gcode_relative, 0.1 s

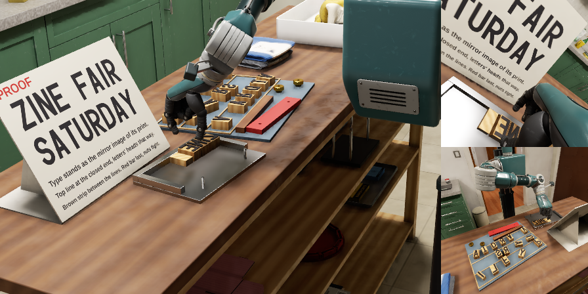R 465 59 68, 0 0 -100, 100 -9 0, 29, tips 15 16 124, 15 77 125, 7 43 74, -10 40 66, -21 39 60. Base. Camera -291 1236 664, 45 -79 -41, -88 -48 -5

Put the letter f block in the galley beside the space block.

G91 G1 X3.0 Y-7.5 Z2.1 A0.0 B0.1 C2.2 S29.3
